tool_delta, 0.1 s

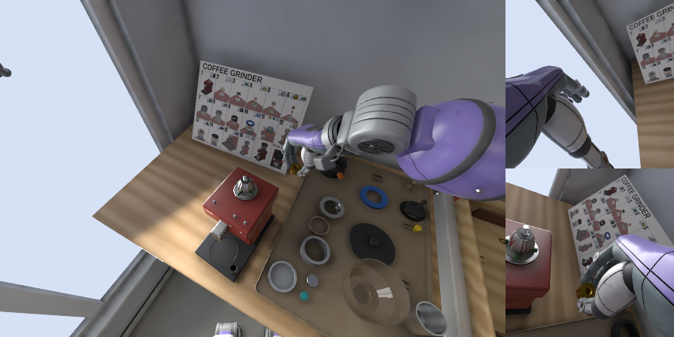R 102 358 292, 0 100 0, -49 0 87, 18, tips 15 31 124, 24 64 125, 6 64 125, -10 43 56. L -441 165 290, 0 100 9, -3 9 -100, 96, tips 15 12 123, 21 -106 124, 4 -106 125, -13 -107 122. Base. Head 1 51. Camera 580, 0 78 63, 100 0 0

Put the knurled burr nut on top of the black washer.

R551514478500500482485t501512497i499494498m500494498r500500500 L500500500 B500500500
